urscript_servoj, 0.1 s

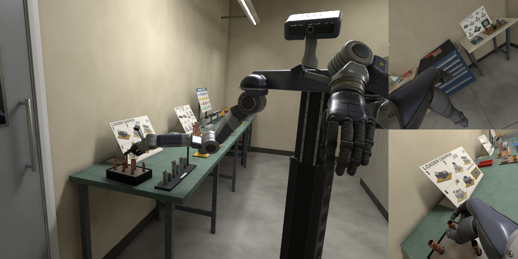R joints 75 46 -40 46 -30 -48 138, 361 -838 134, 54 -63 -56, -76 -65 0, 12, tips 15 28 124, 15 66 126, 6 43 74, -10 40 66, -21 39 60. L joints 57 95 -62 105 63 -98 69, 516 268 416, 13 -4 -99, -89 -45 -9, 96, tips 15 12 123, 21 -106 124, 4 -106 125, -13 -107 122, -28 -104 102. Torso joints 667. Base. Camera 1027 432 561, -67 -72 -20, -73 68 3
servoj([1.3149, 0.8040, -0.7003, 0.8046, -0.5184, -0.8312, 2.4158]) # right
rq_move(223) # right
set_thumb([0.015, 0.028, 0.124]) # right
set_index([0.015, 0.066, 0.126]) # right
set_middle([0.006, 0.043, 0.074]) # right
set_ring([-0.010, 0.040, 0.066]) # right
set_little([-0.021, 0.039, 0.060]) # right
servoj([0.9881, 1.6658, -1.0838, 1.8331, 1.0940, -1.7037, 1.2053]) # left
rq_move(0) # left
set_thumb([0.015, 0.012, 0.123]) # left
set_index([0.021, -0.106, 0.124]) # left
set_middle([0.004, -0.106, 0.125]) # left
set_ring([-0.013, -0.107, 0.122]) # left
set_little([-0.028, -0.104, 0.102]) # left
set_torso([0.667])
set_base([0.000, 0.000, 0.0000])

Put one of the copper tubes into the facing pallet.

servoj([1.3082, 0.8031, -0.7002, 0.7832, -0.5325, -0.8184, 2.4362]) # right
rq_move(239) # right
set_thumb([0.015, 0.033, 0.124]) # right
set_index([0.015, 0.061, 0.126]) # right
set_middle([0.006, 0.044, 0.074]) # right
set_ring([-0.010, 0.040, 0.067]) # right
set_base([0.000, 0.000, -0.0001])
